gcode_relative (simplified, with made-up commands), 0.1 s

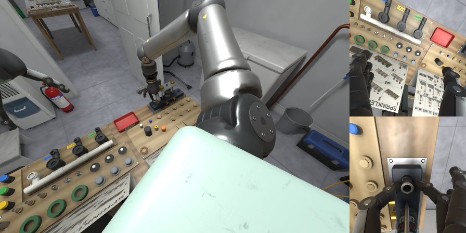R 512 -481 51, 0 0 -100, 97 -26 0, 20, tips 0 -20 145, 23 81 144, 0 18 146, -23 83 144. L 557 -68 363, 0 0 -100, 0 -100 0, 126, tips 0 76 145, 23 -74 147, 0 -74 147, -23 -74 147. Camera 96 -67 623, 33 -52 -79, -84 -54 0

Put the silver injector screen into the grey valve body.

T1 G91 G1 X0.0 Y0.0 Z0.0 A0.0 B0.0 C0.0 S31.3
T1 M100 (index) 0.0 4.9 -2.9
T1 M100 (ring) 0.0 4.5 -3.6
